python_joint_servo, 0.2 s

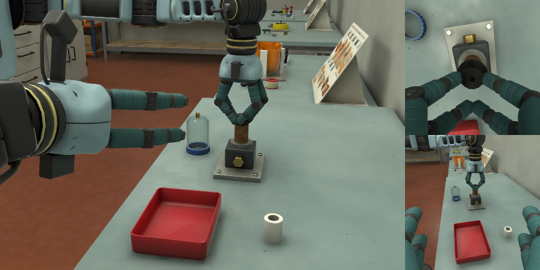R joints 57 35 -28 62 121 -92 18, 573 -167 264, -2 97 -24, 100 2 -1, 112, tips 19 -66 131, 19 66 131, -19 66 131, -19 -66 131. L joints 83 39 -79 71 -97 94 33, 577 258 126, 0 0 -100, 100 4 0, 20, tips 18 18 130, 19 -18 131, -19 -5 127, -19 6 127. Torso joints 722. Base. Camera 834 -560 410, -36 86 -35, 92 38 0
right.servo_j([0.990, 0.613, -0.491, 1.077, 2.112, -1.600, 0.317])
right.gripper.move(0.112)
right.move_thumb(0.019, -0.066, 0.131)
right.move_index(0.019, 0.066, 0.131)
right.move_middle(-0.019, 0.066, 0.131)
right.move_ring(-0.019, -0.066, 0.131)
left.servo_j([1.454, 0.689, -1.382, 1.239, -1.695, 1.649, 0.574])
left.gripper.move(0.020)
left.move_thumb(0.018, 0.018, 0.130)
left.move_index(0.019, -0.018, 0.131)
left.move_middle(-0.019, -0.005, 0.127)
left.move_ring(-0.019, 0.006, 0.127)
torso.move(0.722)
base.move(0.000, 0.000, 0.000)

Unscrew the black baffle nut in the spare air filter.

right.servo_j([0.989, 0.614, -0.490, 1.078, 2.113, -1.601, 0.316])
left.servo_j([1.450, 0.652, -1.364, 1.164, -1.711, 1.655, 1.143])
left.gripper.move(0.005)
left.move_thumb(0.018, 0.005, 0.125)
left.move_index(0.019, 0.002, 0.122)
left.move_middle(-0.019, 0.001, 0.123)
left.move_ring(-0.019, -0.001, 0.123)
